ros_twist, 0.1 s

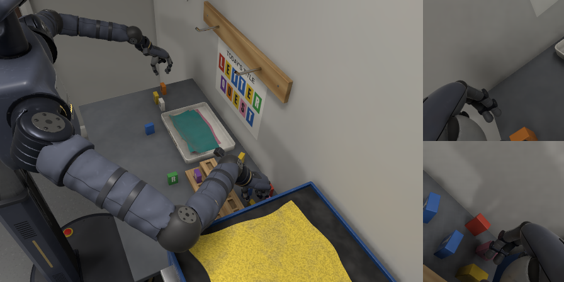R 601 -274 85, 1 -14 -99, 100 7 0, 28, tips 15 25 124, 24 68 125, 6 69 126, -10 40 66, -21 39 59. L 522 475 121, 0 0 -100, -100 -5 0, 32, tips 15 -23 124, 24 -71 125, 6 -71 126, -10 -40 66, -21 -39 59. Base. Camera 179 -794 1011, 30 63 -72, 92 -40 4

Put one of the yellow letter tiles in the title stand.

right_twist: {linear: {x: 0.000, y: 0.000, z: 0.000}, angular: {x: 0.00, y: 0.00, z: 0.00}}
right_gripper: {position: 0.028}
right_thumb: {thumb_x: 0.000, thumb_y: 0.000, thumb_z: 0.000}
right_index: {index_x: 0.000, index_y: 0.000, index_z: 0.000}
right_middle: {middle_x: 0.000, middle_y: 0.000, middle_z: 0.000}
right_ring: {ring_x: 0.000, ring_y: 0.000, ring_z: 0.000}
right_little: {little_x: 0.000, little_y: 0.000, little_z: 0.000}
left_twist: {linear: {x: 0.000, y: 0.000, z: 0.000}, angular: {x: 0.00, y: 0.00, z: 0.00}}
left_gripper: {position: 0.032}
left_thumb: {thumb_x: 0.000, thumb_y: 0.000, thumb_z: 0.000}
left_index: {index_x: 0.000, index_y: 0.000, index_z: 0.000}
left_middle: {middle_x: 0.000, middle_y: 0.000, middle_z: 0.000}
left_ring: {ring_x: 0.000, ring_y: 0.000, ring_z: 0.000}
left_little: {little_x: 0.000, little_y: 0.000, little_z: 0.000}
cmd_vel: {linear: {x: 0.000, y: 0.000}, angular: {z: 0.00}}
